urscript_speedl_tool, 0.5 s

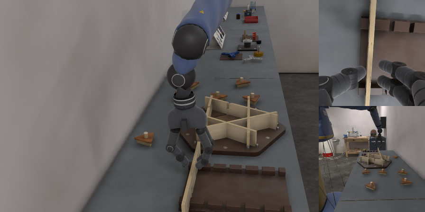R 54 577 901, 7 100 -1, 97 -8 -22, 20, tips 0 -22 176, 15 21 178, -15 21 178. Camera 669, -3 40 92, 100 7 0

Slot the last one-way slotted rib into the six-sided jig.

speedl(in_tool([0.006, -0.002, 0.001, 0.00, 0.00, 0.00]), a=5)
rq_move(220)
set_thumb([0.000, 0.000, 0.000])
set_index([0.000, 0.000, 0.000])
set_middle([0.000, 0.000, 0.000])
